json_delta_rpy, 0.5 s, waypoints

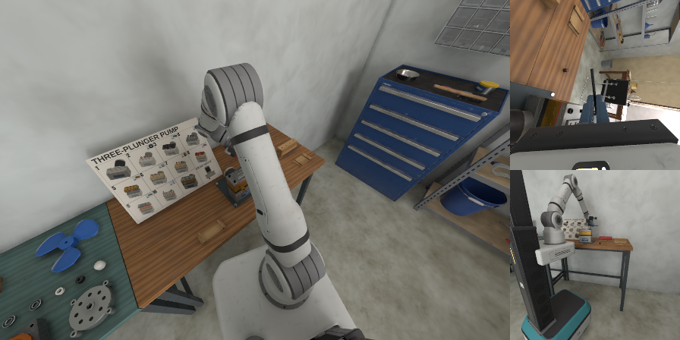R 481 -58 985, -51 -72 -47, -27 -39 88, 4. Base. Head -20 49. Camera -3 123 1484, 62 -23 -75, -35 -94 0

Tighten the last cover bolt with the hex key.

{"arm": {"position": {"x": 0.2, "y": 0.0, "z": -0.3}, "rotation": {"roll": 0.0, "pitch": -0.6, "yaw": 0.1}, "grip": 0.18}}
